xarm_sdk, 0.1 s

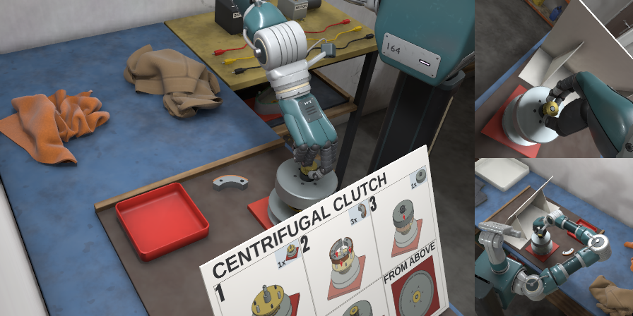R 454 51 162, 0 0 -100, 14 99 0, 20, tips 15 28 124, 25 63 125, 6 64 125, -10 43 56, -22 42 50. Base. Camera 1025 413 743, -54 -52 -66, -73 68 6
arm.set_servo_cartesian([454.3, 51.5, 161.5, -180.0, 0.0, 172.2])
arm.set_gripper_position(180)
arm.move_thumb(15.0, 28.0, 124.0)
arm.move_index(24.7, 62.9, 125.5)
arm.move_middle(6.4, 63.8, 125.1)
arm.move_ring(-9.7, 42.8, 55.8)
arm.move_little(-21.9, 41.8, 50.4)
base.move(0.0, 0.0, 0.0)

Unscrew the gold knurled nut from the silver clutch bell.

arm.set_servo_cartesian([454.7, 51.3, 161.2, -180.0, -0.1, 194.2])
arm.set_gripper_position(46)
arm.move_thumb(16.3, 46.6, 118.6)
arm.move_index(22.7, 52.8, 122.4)
arm.move_middle(6.0, 54.8, 121.8)
arm.move_ring(-9.9, 42.1, 56.1)
arm.move_little(-21.5, 41.8, 50.3)
base.move(-0.1, 0.0, 0.0)
